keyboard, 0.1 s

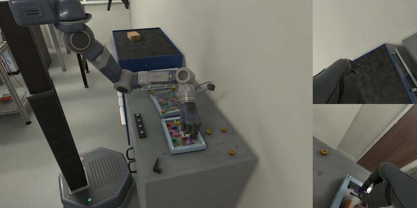R 145 585 571, 0 99 -10, 12 -10 -99, 0, tips 15 39 125, 16 54 126, 6 45 64, -10 42 58, -22 41 52. L -233 260 1325, 0 100 0, -90 0 -45, 96, tips 15 12 123, 21 -106 124, 4 -106 125, -13 -107 122, -28 -104 102. Base. Camera 643, 0 60 80, 100 0 0

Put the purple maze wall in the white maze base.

R> d1 f4
